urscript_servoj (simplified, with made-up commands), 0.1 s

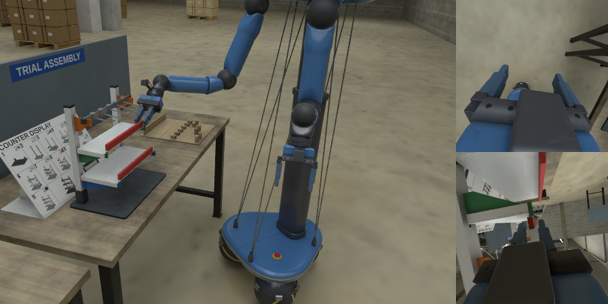R joints 4 16 82 49 -60 119, 672 -114 1007, 62 61 -49, -70 71 -2, 28. L joints 45 0 112 0 -92 6, 378 513 963, 24 25 -94, 77 -64 3, 94. Torso joints 787. Base. Camera 1076 1268 1537, -46 -78 -42, -87 49 4
right: servoj([0.0740, 0.2761, 1.4253, 0.8571, -1.0390, 2.0853])
right: rq_move(179)
left: servoj([0.7799, -0.0047, 1.9572, -0.0076, -1.5993, 0.0988])
left: rq_move(0)
set_torso([0.787])
set_base([0.000, 0.000, 0.0000])

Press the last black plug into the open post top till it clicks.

right: servoj([0.0579, 0.2919, 1.3842, 0.8590, -1.0088, 2.0757])
set_base([0.000, 0.000, 0.0001])
